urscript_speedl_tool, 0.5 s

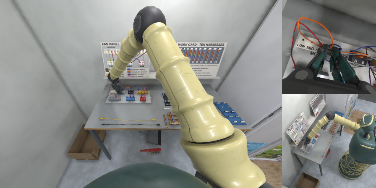R -215 583 743, 0 92 39, 100 0 0, 17. Base. Head -18 40. Camera 639, 0 64 77, 100 0 0

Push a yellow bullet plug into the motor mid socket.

speedl(in_tool([0.008, 0.001, -0.108, 0.00, 0.00, 0.00]), a=5)
rq_move(216)
set_base([0.000, 0.000, 0.000])
set_head([0.00, 0.00])
